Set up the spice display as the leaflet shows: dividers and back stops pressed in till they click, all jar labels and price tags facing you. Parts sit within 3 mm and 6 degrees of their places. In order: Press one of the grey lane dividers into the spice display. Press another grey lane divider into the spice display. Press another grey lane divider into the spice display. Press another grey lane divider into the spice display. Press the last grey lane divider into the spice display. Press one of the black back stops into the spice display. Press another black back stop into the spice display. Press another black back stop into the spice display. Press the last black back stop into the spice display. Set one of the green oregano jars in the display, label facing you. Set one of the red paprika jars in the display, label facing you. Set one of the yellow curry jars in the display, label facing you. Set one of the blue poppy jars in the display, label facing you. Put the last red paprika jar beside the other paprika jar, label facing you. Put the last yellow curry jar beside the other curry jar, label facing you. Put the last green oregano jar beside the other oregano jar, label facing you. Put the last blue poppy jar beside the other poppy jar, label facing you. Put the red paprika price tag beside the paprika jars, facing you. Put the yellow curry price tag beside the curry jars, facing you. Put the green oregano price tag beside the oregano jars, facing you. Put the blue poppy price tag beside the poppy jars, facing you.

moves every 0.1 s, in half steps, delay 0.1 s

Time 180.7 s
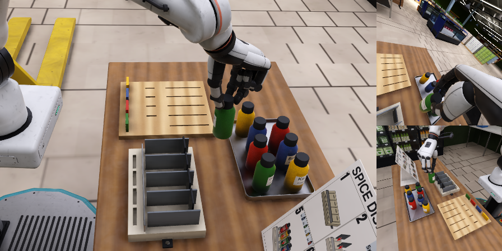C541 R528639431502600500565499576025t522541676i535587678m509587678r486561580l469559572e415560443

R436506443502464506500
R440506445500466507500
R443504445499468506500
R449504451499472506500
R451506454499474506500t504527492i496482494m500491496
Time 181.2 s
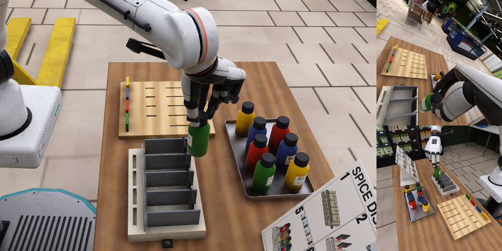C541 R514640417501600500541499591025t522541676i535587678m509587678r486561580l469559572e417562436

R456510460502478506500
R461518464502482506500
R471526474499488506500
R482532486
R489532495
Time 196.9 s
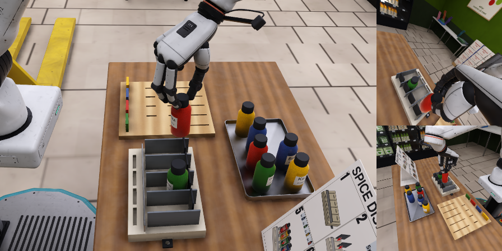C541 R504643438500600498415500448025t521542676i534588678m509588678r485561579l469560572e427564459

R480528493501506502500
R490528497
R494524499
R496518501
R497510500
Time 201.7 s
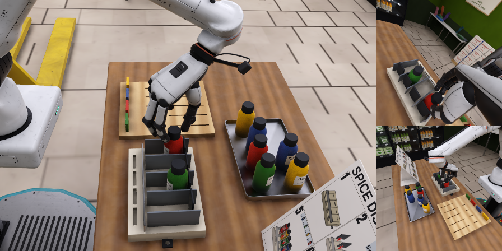C541 R502668437500600498414499448041t521535676i534598678m509598678r486557593l470557583e432567459

R499474498500496500500l500499501
R499468498500492500500
R497468500500486500500l501500500
R498474501500480500500
R504480505500476500500
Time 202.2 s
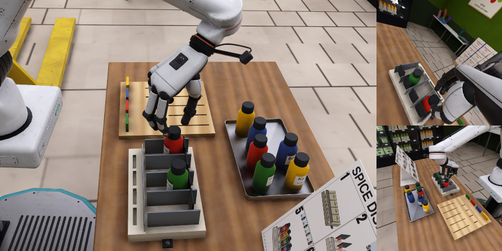C541 R502660437500600498420499440041t521535676i534598678m509598678r486557594l470556585e427565459

R510482507500472500500
R513486511498470501500
R517490513498466501500
R520492517500464500500
R521492515500464497500
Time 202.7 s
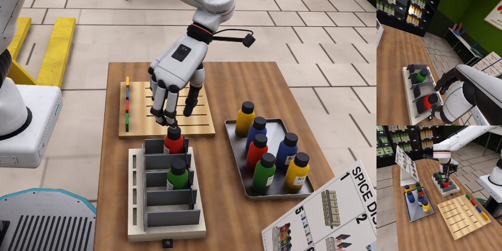C541 R506657440500600498439498421041t521535676i534598678m509598678r486557594l470556584e424563462

R522496516500464497500
R519498516500464500500
R520500517500464500500
R522500516500464497500
R521500515500464497500
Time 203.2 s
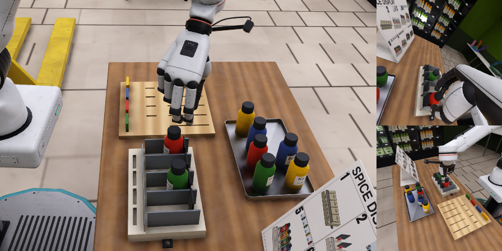C541 R513657445500600498469498405041t521535676i534598678m509598678r486557594l470556584e420561464

R519498516502464499500
R519498516502466499500
R521498515500464497500
R519500513500464497500
R519500516502464499500
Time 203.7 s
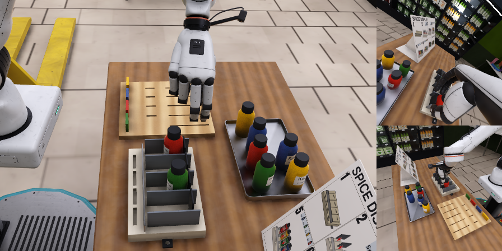C541 R519658449501600499504499400041t521535676i534598678m509598678r486557594l470556584e416559465

R519498516502464499500
R521498515500464497500
R521498515500464497500
R521500515502464499500
R521500515502464499500
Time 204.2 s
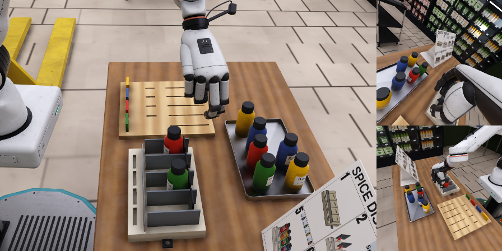C541 R526658454500600500540500408041t521535676i534598678m509598678r486557594l470556584e412558464

R519500513500464497500
R521498515500464497500
R519498516502464499500
R521498515502464499500
R521500515502464499500
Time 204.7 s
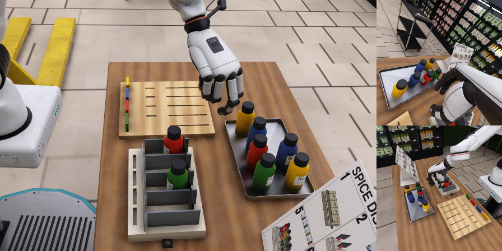C541 R532658459500600500567500426041t521535676i534598678m509598678r486557594l470556584e410557463

R521500515502466499500
R522498513500466497500
R522498513500464497500
R519500513502464499500
R521500515503464500500
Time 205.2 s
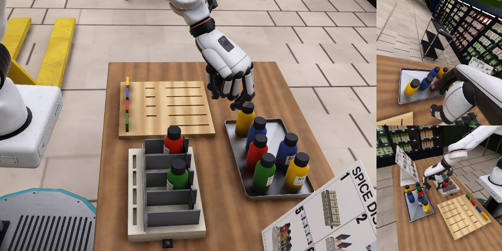C541 R538659463500600499588500452041t521535676i534598678m509598678r486557594l470556584e411557462

R521500515503464498500
R521500515503464498500
R521498512502464499500
R522498513502464499500
R521498515502464499500
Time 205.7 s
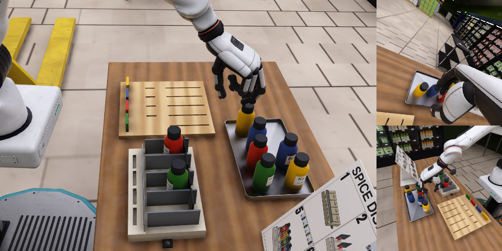C541 R544659468500600499599500485041t521535676i534598678m509598678r486557594l470556584e415558460

R521500515502464499500
R521500515504464499500
R522502513504464499500
R521502512502466499500
R519506513502464499500
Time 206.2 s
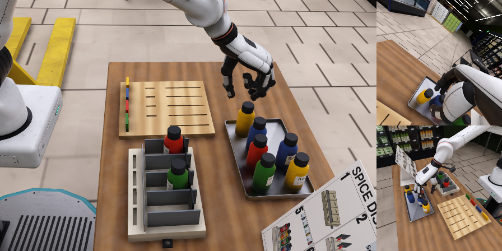C541 R551660473500600499597501523041t521535676i534598678m509598678r486557594l470556584e422562459

R519510513503464500500
R517512513504466499500
R513514511504468499500
R509516506503470500500
R505516504503472500500
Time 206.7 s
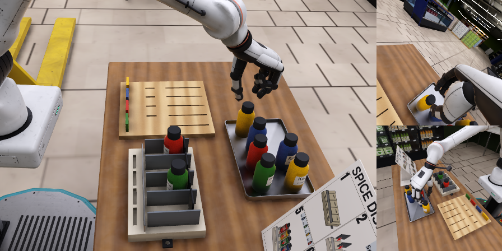C541 R555663476500600499587501550041t521535676i534598678m509598678r486557594l470556584e431567457

R501518502503474500500
R500516500503478500500
R500516500503480500500
R499514498502482499500
R497518500502488499500
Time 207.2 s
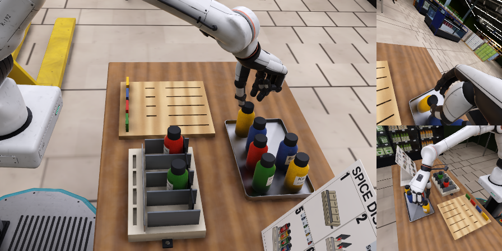C541 R556668476500600500573500568041t521535676i534598678m509598678r486557594l470556584e438572455

R497522500500492500500
R497524500
R497518500
R497512500
hold
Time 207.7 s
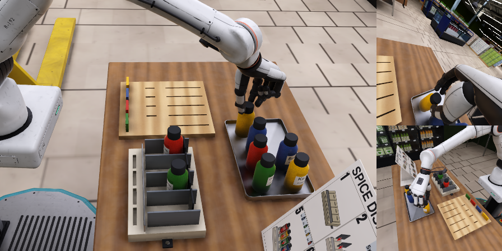C541 R556674476500600499569501572041t521535676i534598678m509598678r486557594l470556584e440574454

hold
hold
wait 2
Rt500504500i500495500m500495500
hold
Rt500504500i500495500m500495500
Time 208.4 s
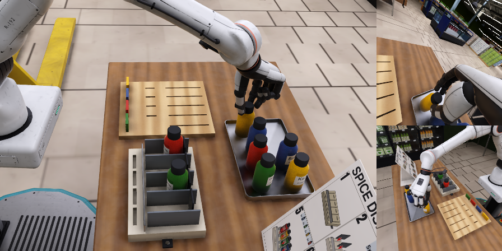C541 R556674476500600500569500572035t521538676i534594678m509594678r486557594l470556584e440574454

Rt500503500i500495500m500495500
Rt500503500i500495500m500495500
Rt500499500i500494500m500495500
Rt500504499i499497499m500498499
Rt501515496i499494497m500495497r500500497l500500497
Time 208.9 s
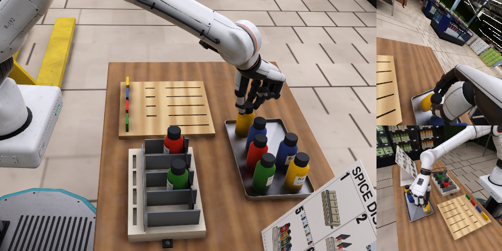C541 R556674476500600500569500572029t521538677i534588678m509588678r486557594l470556584e440574454

Rt503526493i498490497m500491496r500500496l501500496
Rt503527492i498488496m500489495r500500496
Ri498487496m499488495r500500496l501501496
Rt502526492i498486495m499487495r500500496
Ri498486496r500501496l501501497
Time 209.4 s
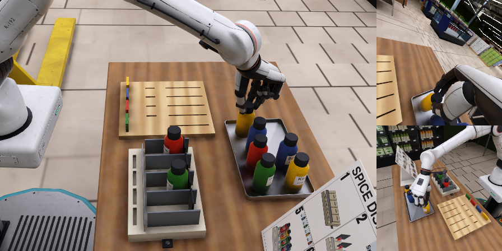C541 R556674476500600500569500572026t521542676i534589678m508588677r486557587l470557579e440574454

Rr500501496l500501497
hold
R497492500t503526492r500501496l500501497
R499482498
R499470498500502500500m500488495r500501497l500501497
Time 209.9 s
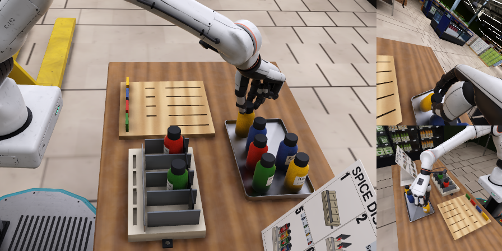C541 R556673476500600500569500572026t521542676i534588678m508588677r486558582l470558574e439574454

R497464500500506500500
R497462500500512500500r499502498l500501499
R497466500500518500500
R499470498500524500500
R499470498500528500500
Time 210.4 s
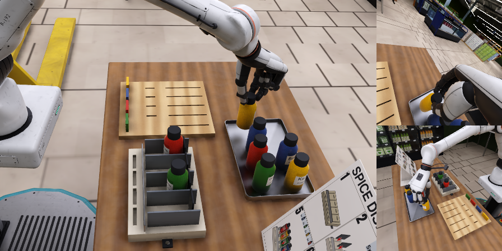C541 R556664476500600500579500562026t521542676i534588678m509588677r486560580l469559572e434569456

R497468500500532500500
R498466501499534498500
R498464501499536498500
R497464500498536501500
R497464500498536501500
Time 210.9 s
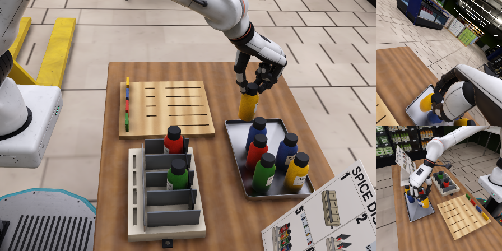C541 R556656476499600501594501533026t521542676i534588678m509588677r486560580l469559572e427564458

R498464501499536498500
R497462500499536498500
R497462500497536500500
R498464497497536500500
R495466494497536500500
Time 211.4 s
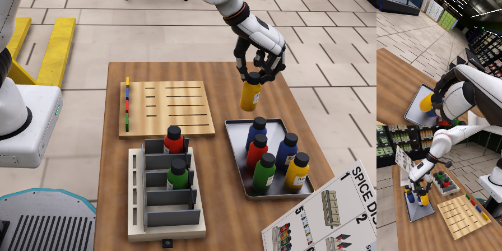C541 R556646476500600501600500496025t521542676i534588678m509588677r486560580l469559572e422562461

R489468485498536501500
R486476478498536501500
R484484472498536501500
R482490469498538501500
R481494467497538500500
